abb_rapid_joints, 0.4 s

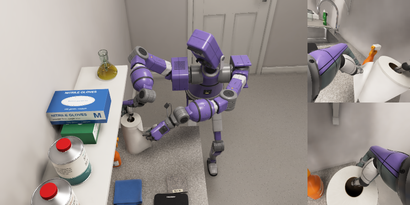R joints 19 132 9 104 92 -103 156, 411 -507 212, 24 -30 -92, -68 -73 6, 28, tips 14 8 124, 22 51 126, 2 52 126, -13 48 122. L joints 127 -19 -86 48 97 -34 59, 521 -387 192, -31 -72 -62, -91 42 -4, 0, tips 15 -38 125, 17 -51 126, 6 -44 65, -10 -41 58. Torso joints 377. Camera 1507 -228 1342, -73 -7 -68, -3 100 -7
T_ROB_R: MoveAbsJ [18.6,131.7,9.0,103.7,91.9,-103.1,156.3], vmax, fine, tool0;
T_ROB_R: g_MoveTo 28.2;
T_ROB_R: Set_thumb [14.2,8.3,124.3];
T_ROB_R: Set_index [21.5,50.7,125.8];
T_ROB_R: Set_middle [2.1,52.3,126.5];
T_ROB_R: Set_ring [-12.7,48.1,122.2];
T_ROB_L: MoveAbsJ [127.2,-19.5,-85.7,48.3,96.5,-33.9,59.5], vmax, fine, tool0;
T_ROB_L: g_MoveTo 0.0;
T_ROB_L: Set_thumb [14.6,-38.4,125.4];
T_ROB_L: Set_index [16.6,-51.5,125.6];
T_ROB_L: Set_middle [6.4,-43.6,64.9];
T_ROB_L: Set_ring [-10.1,-41.1,57.5];
Set_torso [376.9];

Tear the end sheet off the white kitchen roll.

T_ROB_R: MoveAbsJ [18.5,131.8,9.0,103.7,91.9,-103.0,156.4], vmax, fine, tool0;
T_ROB_R: g_MoveTo 12.8;
T_ROB_R: Set_thumb [20.3,65.5,105.3];
T_ROB_R: Set_index [17.7,22.7,110.4];
T_ROB_R: Set_middle [5.0,33.4,117.4];
T_ROB_R: Set_ring [-12.4,46.6,121.5];
T_ROB_L: MoveAbsJ [127.2,-19.5,-85.6,48.3,96.5,-34.0,59.4], vmax, fine, tool0;
T_ROB_L: Set_thumb [15.9,-52.7,120.5];
T_ROB_L: Set_index [18.8,-38.2,120.9];
T_ROB_L: Set_middle [6.4,-44.6,62.9];
T_ROB_L: Set_ring [-10.1,-42.3,56.1];
